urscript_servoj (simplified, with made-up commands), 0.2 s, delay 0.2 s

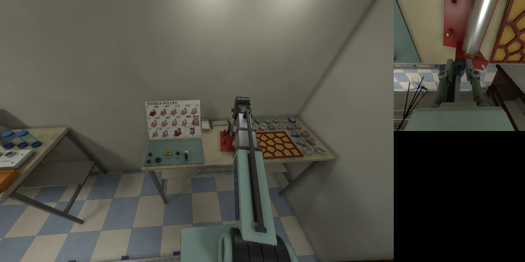R joints 11 101 77 77 0 -101 166, 640 -120 176, 0 0 -100, 4 -100 0, 26. Torso joints 605. Base. Camera 37 165 791, 72 -5 -69, -6 -100 0
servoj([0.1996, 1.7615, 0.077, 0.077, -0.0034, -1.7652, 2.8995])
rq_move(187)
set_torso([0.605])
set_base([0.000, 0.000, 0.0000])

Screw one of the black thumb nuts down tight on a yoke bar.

servoj([0.2004, 1.7620, 0.076, 0.076, -0.0012, -1.7578, 2.9157])
rq_move(149)
set_base([0.000, 0.000, -0.0001])
